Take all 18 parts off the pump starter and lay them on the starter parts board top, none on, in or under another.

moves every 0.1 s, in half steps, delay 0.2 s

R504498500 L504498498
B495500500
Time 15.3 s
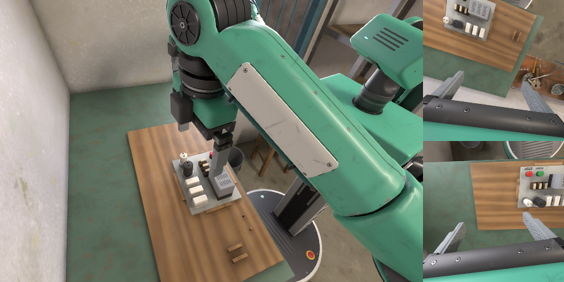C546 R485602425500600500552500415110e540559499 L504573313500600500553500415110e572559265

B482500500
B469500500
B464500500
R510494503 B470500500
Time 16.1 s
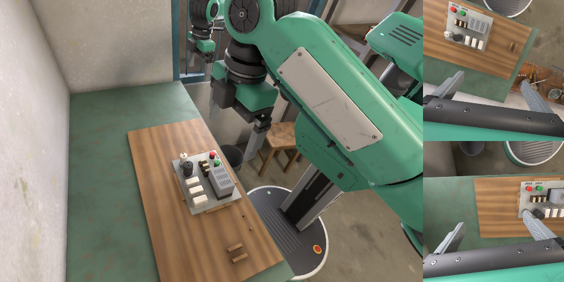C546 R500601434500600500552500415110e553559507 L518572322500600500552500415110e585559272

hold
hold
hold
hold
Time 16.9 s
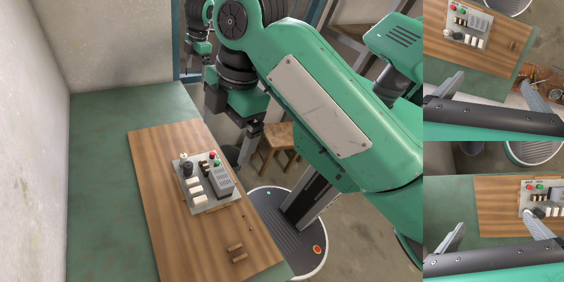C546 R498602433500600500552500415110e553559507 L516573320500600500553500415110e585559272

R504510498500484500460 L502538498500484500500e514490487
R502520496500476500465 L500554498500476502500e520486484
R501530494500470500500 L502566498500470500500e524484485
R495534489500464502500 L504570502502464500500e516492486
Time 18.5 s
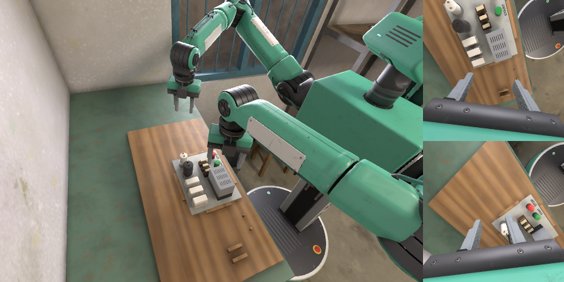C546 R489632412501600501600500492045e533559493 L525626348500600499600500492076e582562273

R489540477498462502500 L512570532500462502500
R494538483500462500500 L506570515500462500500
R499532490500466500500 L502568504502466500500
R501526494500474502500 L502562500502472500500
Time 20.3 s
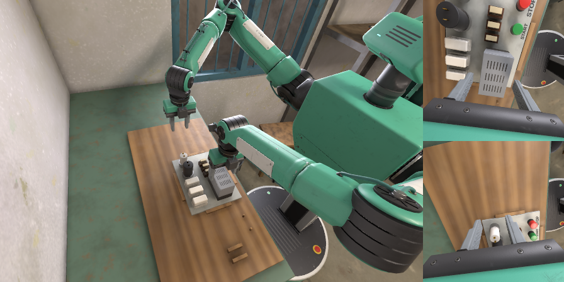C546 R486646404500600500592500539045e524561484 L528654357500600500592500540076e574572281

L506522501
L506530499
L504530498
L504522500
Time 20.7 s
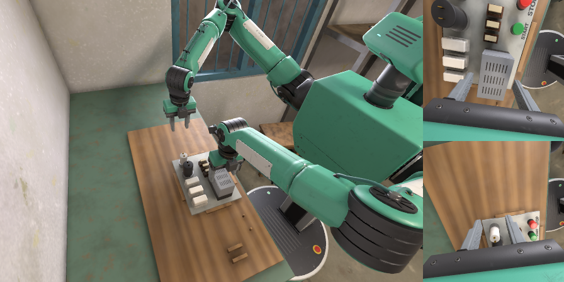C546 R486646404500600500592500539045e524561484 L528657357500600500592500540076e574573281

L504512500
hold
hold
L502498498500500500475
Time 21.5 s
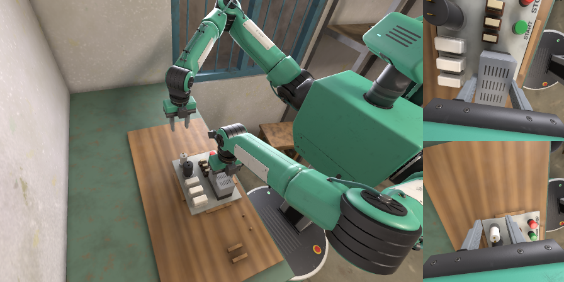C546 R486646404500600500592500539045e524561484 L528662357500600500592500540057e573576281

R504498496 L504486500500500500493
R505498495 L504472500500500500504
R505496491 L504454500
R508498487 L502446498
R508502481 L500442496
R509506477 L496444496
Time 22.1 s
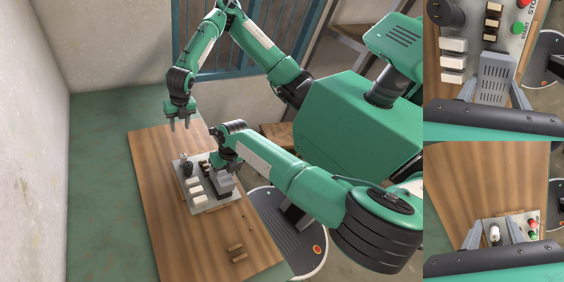C546 R486646403500600500592500539045e523561483 L529657358500600500592500540057e574573281

R509510475 L487454488
R511514471 L474466479
R512518467 L456482465
R512520465 L439498451
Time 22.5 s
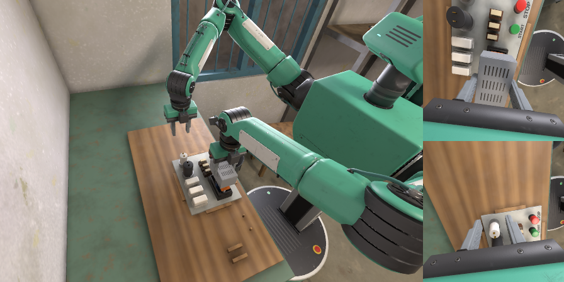C546 R487648399500600501592500539045e521559478 L527646356500600500592500539057e576568280

R512520465 L430518444
R512518467 L428532443
R512514469 L428546445e483544508
R511510471 L426552445e482546512
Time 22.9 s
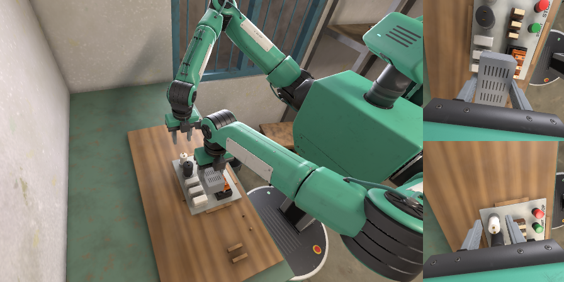C546 R489653392500600501592500539045e517557471 L515645347500600500592500540057e575572278

R511504475 L426554443
R510500479 L428554443
R510500483498498500500 L436552446
R508498485 L445548455500500502500
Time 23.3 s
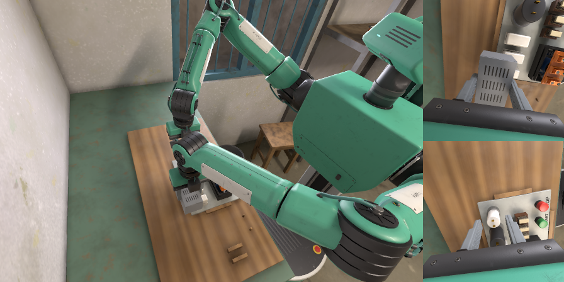C546 R491655386500600501592500539045e515556464 L498656335501600500592499540057e572582280

R505496491 L460534467
R505496495 L476520481
L491508493
L500500498
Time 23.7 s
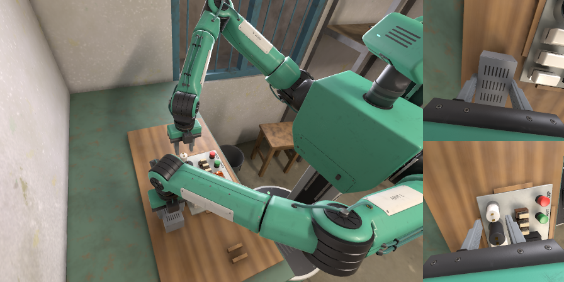C546 R492655382500600500592500540045e514556462 L486666325501600500592499540057e568592285

R502498498
hold
hold
hold
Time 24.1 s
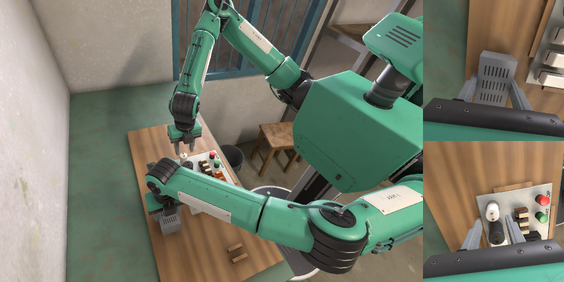C546 R492655382500600500592500540045e514555461 L484667324500600500592500540057e568594285

L504496500
L506496501
hold
hold
hold
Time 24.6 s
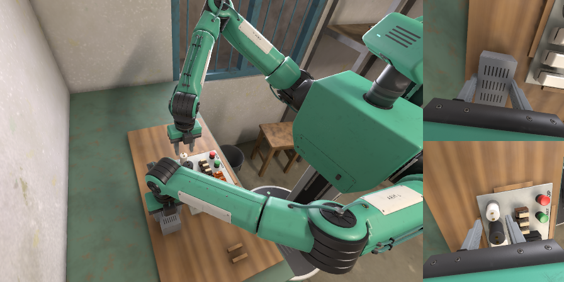C546 R492655382500600500592500540045e514555461 L485667324500600500592500540057e568593285

R502514500 L500502500
R500530500 L498506500
R500540500 L498510500
R500540500 L500512498
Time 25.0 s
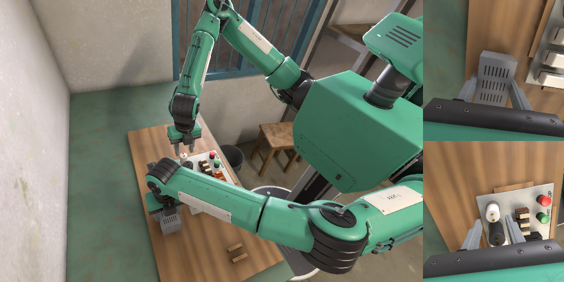C546 R492658382500600500592500540045e513556461 L484668324500600500592500540057e568594285

R502530500 L502508498
R502516500
L504498500
R502500500
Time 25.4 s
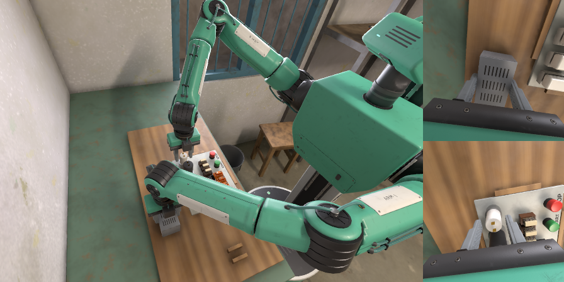C546 R492665382500600500592500540045e511559458 L484670324500600500592500540057e567595286

hold
R502498500500502502478 L502498500500500500516
hold
hold
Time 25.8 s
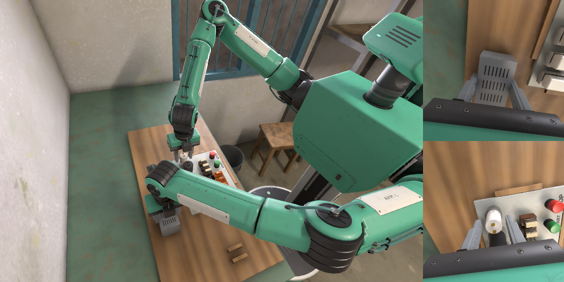C546 R491666382500600500592500540045e510559458 L484670324500600500592500540057e567595286

hold
R504496498 L502496498
R502484500502500500494 L502482498
R502470500 L502464500
R502460500 L508448503
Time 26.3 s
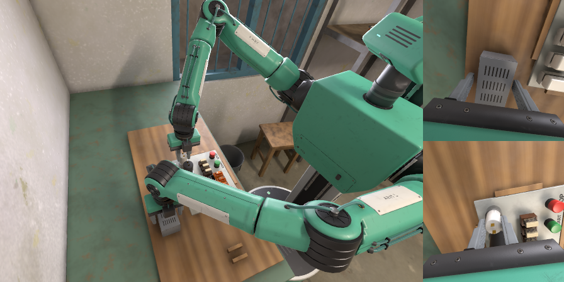C546 R491666382499600500592501539029e511559458 L484670324500600500592500540073e567595286

R500460504 L517442508
R490470513 L540446517
R481484526 L563460529500500500464
R467494542 L578478541e520464470
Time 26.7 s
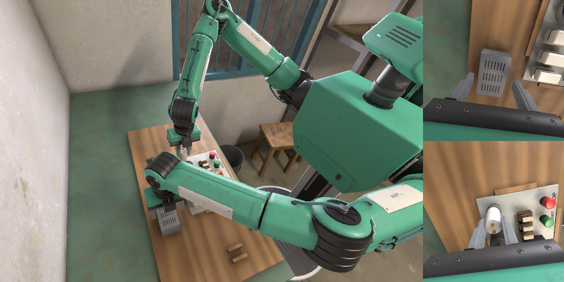C546 R491659383499600500592500539029e513557460 L485661325500600500592500540073e568590285

R455500555 L585492548e519468474
R448512562 L589498551e517474478
R448522564 L589498551e514478484
R448532564 L589500549e511480489
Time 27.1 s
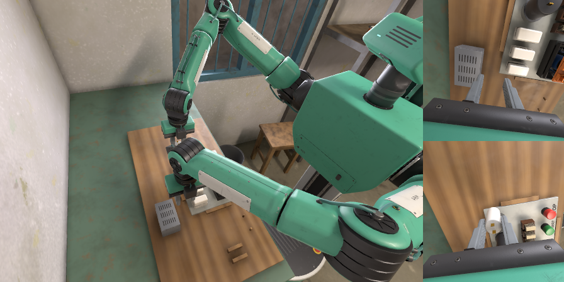C546 R484658391500600500592500539029e515559468 L500656333499600499592501540037e573581278

R451532561 L589500551
R453520559 L585498548
R457506555 L578498543
R469498543 L561500533
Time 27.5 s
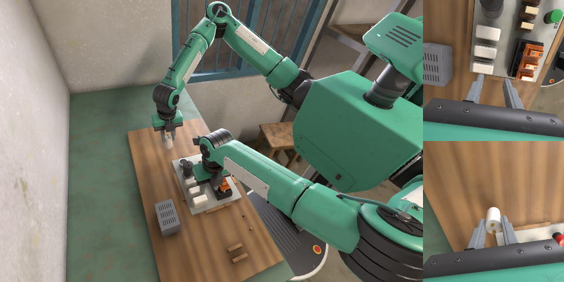C546 R472664405500600500592500539029e516566476 L518656344499600499592501540037e576575275

R481498526500500500500 L540500521
R491498509 L519500508
R500498502
L504498500
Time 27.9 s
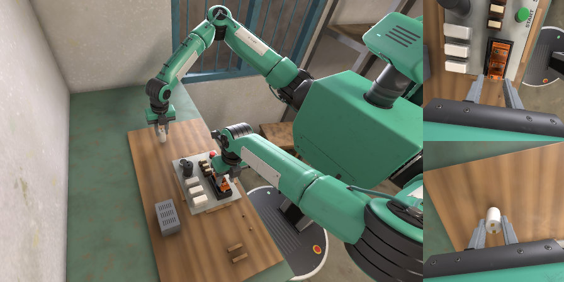C546 R465665414500600500592500539029e517570480 L531656351500600499592501540037e577573275

hold
hold
hold
R502506498 L500510498
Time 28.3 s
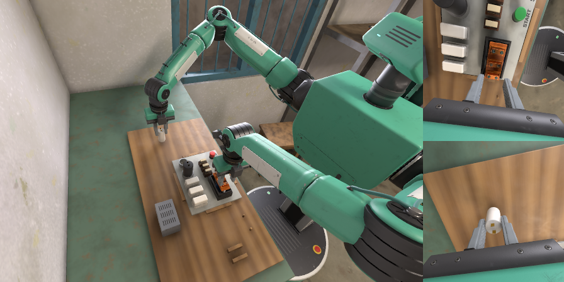C546 R465665414500600500592500539029e517570481 L531656352500600500592500540037e577573275

R502514496 L498522498
R500512496 L500520498
R500506498 L502510500
L502504500
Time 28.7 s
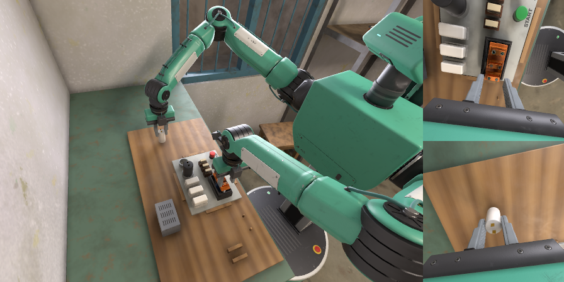C546 R465667414500600500592500539029e517570480 L531658352500600500592500540037e576574276

L502500500
hold
R504500498500500500516 L502498500502500500480
hold
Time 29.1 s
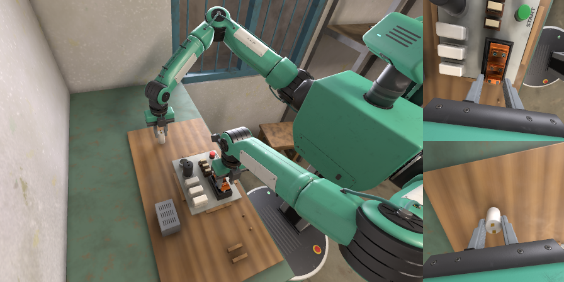C546 R464668414500600500592501539029e516570480 L531660352500600500592500540037e576575276

hold
L504498498
R502494500500500500508 L504496498
R502480500 L502488498500500500494
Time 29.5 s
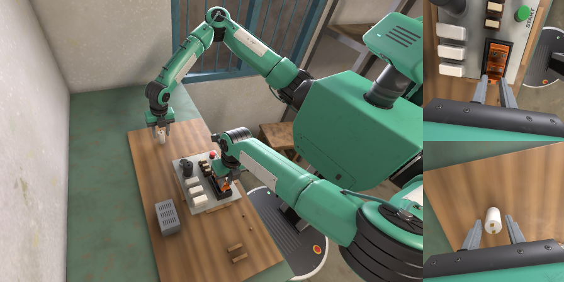C546 R464668414500600500592500539045e516571479 L531660352500600500592500540023e576575275

R502464498 L502478500
R504448496 L502472496
R507442493 L505474491
R519450478 L511486475e514488484
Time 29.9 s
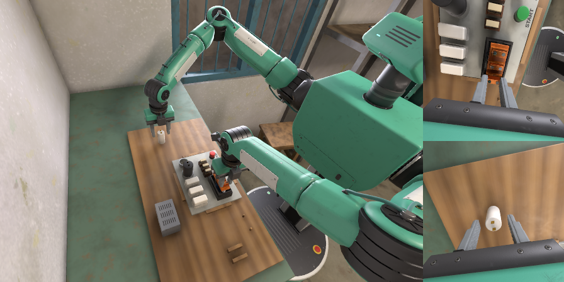C546 R464665414500600500592500539053e517570480 L531658352500600501592500540023e576574275

R533464458 L517498460
R550478435 L523512444
R564490421 L528526433
R570498414 L529538427
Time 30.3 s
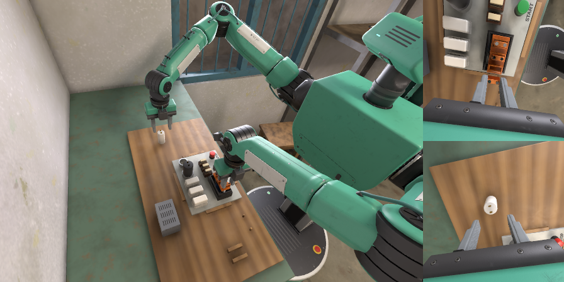C546 R468655409500600500592500539053e519565480 L532655347500600500592500540023e580572271

R570500414 L529544425
R568498413 L527546427
R566498413 L527546427
R562498419 L526540433e533516460
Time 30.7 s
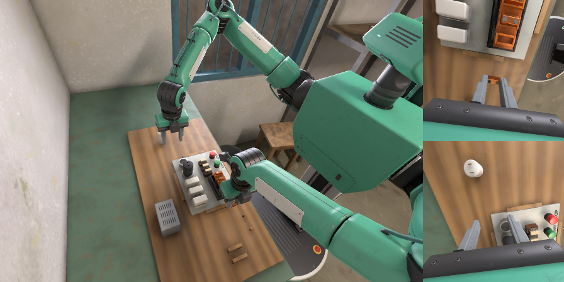C546 R481654391499600500592500539053e515559468 L538662332500600501592500540023e587575259

R555498426 L523530442
R542498447 L515516457
R528498469e489508475 L511504475
R514496487e491514495 L505498491
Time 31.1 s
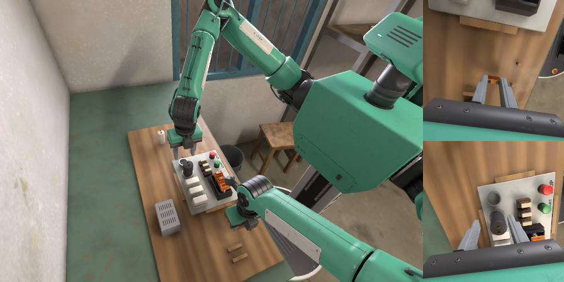C546 R494654374499600500592500539053e512553453 L543671317500600501592500540023e595579250

L502498498
hold
hold
hold
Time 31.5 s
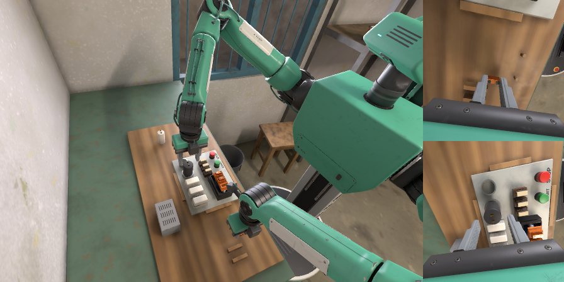C546 R498654370500600500592500539053e511553450 L544672314500600500592500540023e597579247

hold
R502514500 L502504500
R502530498 L502508500
R500538498 L502510500
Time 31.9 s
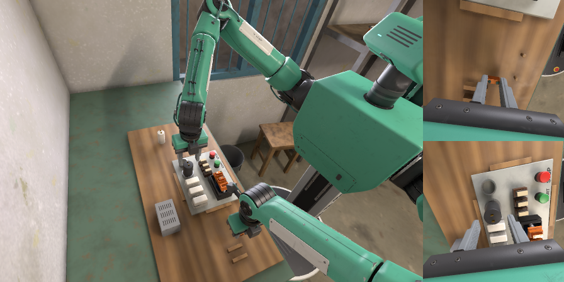C546 R497654370500600500592500539053e511553450 L544672314500600500592500540023e597579247

R500536498 L500510500
R500528500 L502508500
R500516500
L504500500
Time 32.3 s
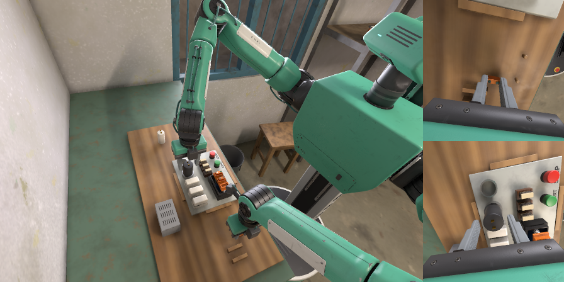C546 R497662370500600500592500539053e509556447 L543675314500600501592500540023e596581248

hold
R504498500500498500478 L504500498500500500516
hold
hold
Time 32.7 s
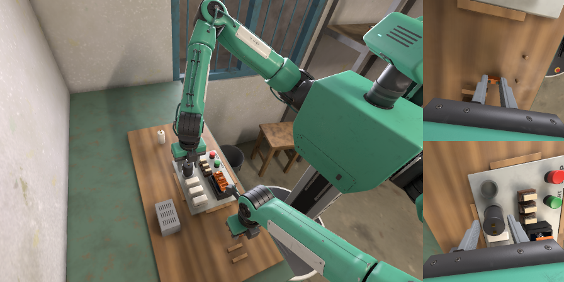C546 R497664370500600500592500539053e508557447 L544675314500600500592500540023e596581248

hold
R502496500 L502496500
R502482500 L500484500
R502466500 L500470502
R502458502 L498454514
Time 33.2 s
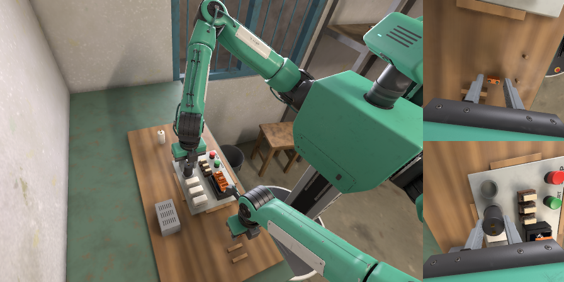C546 R497664370500600500592500540037e508557447 L544675314500600500592500540039e596581247

R497458506 L493444529
R486472518 L484442552
R470488533 L475444574e457470555
R452500553 L472452587
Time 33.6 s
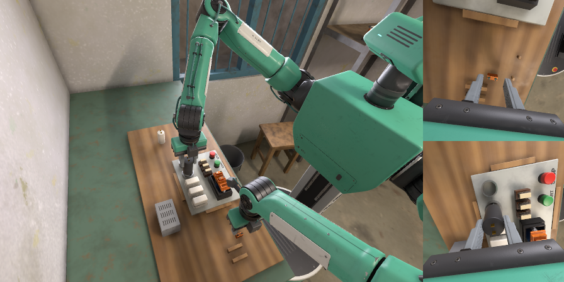C546 R497657370500600500592500540037e510555450 L543667317500600500592500540039e596577249

R440500568 L467460593
R435498575 L469478593
R437500575 L471490591
R441516574 L472498583
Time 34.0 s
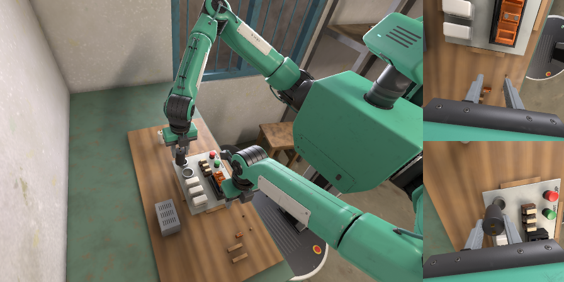C546 R487656381500600500592500540037e512558460 L536656334500600500592500540039e586571262

R446530568 L475498576
R460534550 L484500554
R476528529 L492500533
R493514511 L498498514
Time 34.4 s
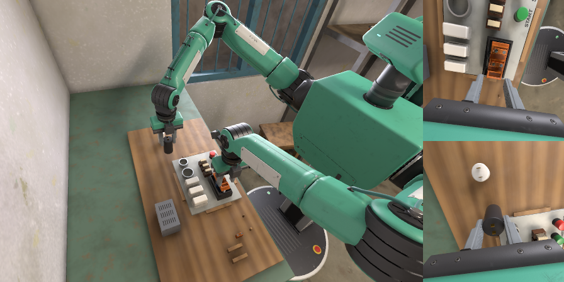C546 R473659396500600499592500540037e514565471 L530655353501600500592499540039e576573277

R500502502
hold
hold
R504504500 L502510500
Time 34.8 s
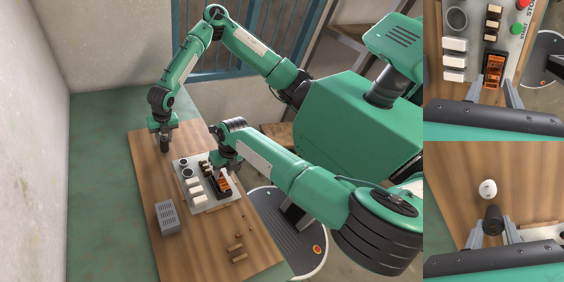C546 R470664400500600500592500540037e513567472 L528656357500600500592500540039e574573281

R504510500 L502522502
R504510498 L502522500
R502504498 L502512498
hold
